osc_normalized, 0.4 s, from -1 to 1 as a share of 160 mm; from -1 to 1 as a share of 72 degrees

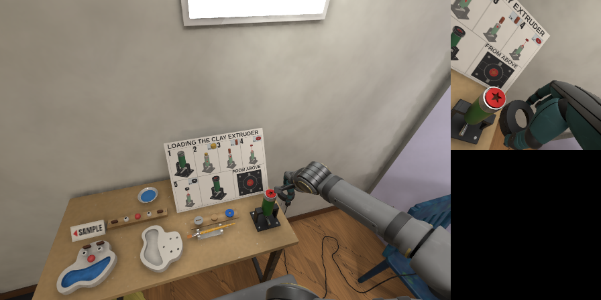R 386 -183 204, 0 1 -100, 94 -33 0, 34, tips 13 7 105, 12 70 105, 5 38 53. Base. Camera 20 135 759, 74 -20 -64, -27 -96 0

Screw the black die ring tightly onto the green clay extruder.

[0.153, 0.189, -0.088, -0.006, 0.002, -0.001, 0.54, 0.000, 0.000, 0.000, 0.000, 0.000, 0.000, 0.000, 0.000, 0.000, 0.000, 0.000, 0.000]
